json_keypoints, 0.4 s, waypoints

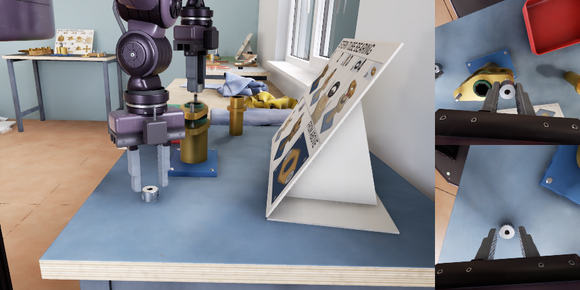R 372 -162 32, -1 0 -100, 88 48 0, 36. L 440 52 163, 0 0 -100, 41 91 0, 26. Base. Camera 474 -697 273, 2 95 -31, 100 -1 2
{"right": {"points": [372.7, -162.8, 152.4, 347.6, -175.8, 32.5, 396.7, -149.0, 32.3]}, "left": {"points": [439.9, 52.1, 283.2, 449.5, 72.9, 163.2, 430.7, 31.2, 163.2]}, "base": [0.0, 0.0, 0.000]}

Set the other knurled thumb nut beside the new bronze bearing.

{"right": {"points": [376.7, -150.6, 230.3, 333.9, -170.8, 110.3, 419.5, -130.6, 110.2]}, "left": {"points": [474.4, 77.4, 297.1, 479.5, 86.0, 177.1, 469.2, 68.8, 177.1]}, "base": [-0.1, 0.1, 0.000]}
